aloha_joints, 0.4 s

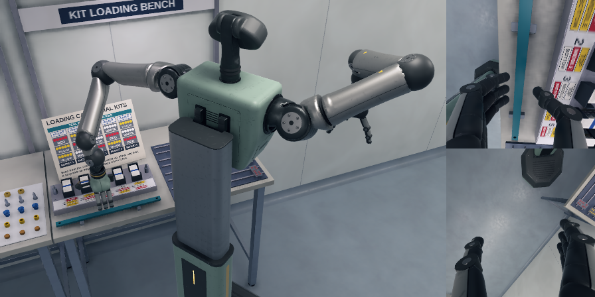R joints -28 129 32 129 -66 25 64, 411 -314 399, 0 0 -100, 0 100 0, 126, tips 0 -75 145, 23 74 147, 0 74 147, -23 74 147. L joints -14 84 -126 109 53 -17 -51, -165 472 70, 0 -1 -100, 56 83 -1, 40, tips 0 30 145, 23 -27 147, 0 -27 146, -23 -27 147. Torso joints 944. Base. Camera -956 -644 1312, 67 44 -60, 56 -83 1
[-0.248, 1.470, -2.198, 1.903, 0.927, -0.301, -0.887, 0.32, 0.000, 0.030, 0.145, 0.023, -0.027, 0.147, 0.000, -0.027, 0.146, -0.023, -0.027, 0.147, -0.481, 2.243, 0.561, 2.246, -1.160, 0.431, 1.112, 1.00, 0.000, -0.075, 0.145, 0.023, 0.074, 0.147, 0.000, 0.074, 0.147, -0.023, 0.074, 0.147, 0.944, 0.000, 0.000, 0.000]

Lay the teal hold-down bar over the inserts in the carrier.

[-0.245, 1.448, -2.190, 1.878, 0.914, -0.311, -0.869, 0.32, 0.000, 0.030, 0.145, 0.023, -0.028, 0.147, 0.000, -0.028, 0.146, -0.023, -0.028, 0.147, -0.481, 2.243, 0.561, 2.247, -1.160, 0.430, 1.112, 1.00, 0.000, -0.075, 0.145, 0.023, 0.074, 0.147, 0.000, 0.074, 0.147, -0.023, 0.074, 0.147, 0.944, 0.000, 0.000, 0.000]
